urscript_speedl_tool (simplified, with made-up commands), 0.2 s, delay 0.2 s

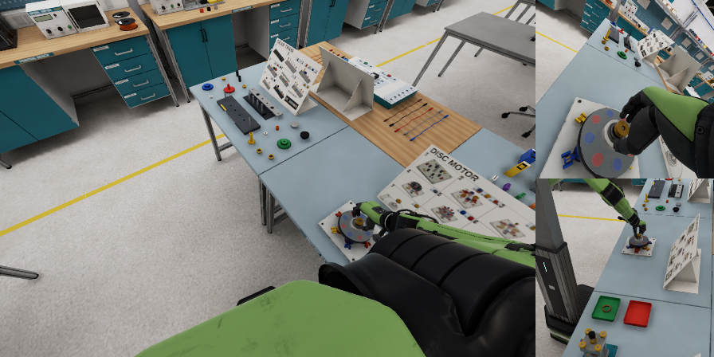R 353 736 301, 1 100 2, -24 -2 97, 40, tips 15 19 124, 24 75 126, 6 75 125, -10 40 66. Base. Head -22 56. Camera 840, 0 83 56, 100 0 0

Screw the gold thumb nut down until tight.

speedl(in_tool([-0.001, 0.002, -0.004, -0.03, -0.01, -0.03]), a=5)
rq_move(148)
set_thumb([0.000, 0.000, 0.000])
set_index([0.000, 0.000, 0.000])
set_middle([0.000, 0.000, 0.000])
set_ring([0.000, 0.000, 0.000])
set_base([0.000, 0.000, 0.00])
set_head([0.00, 0.00])
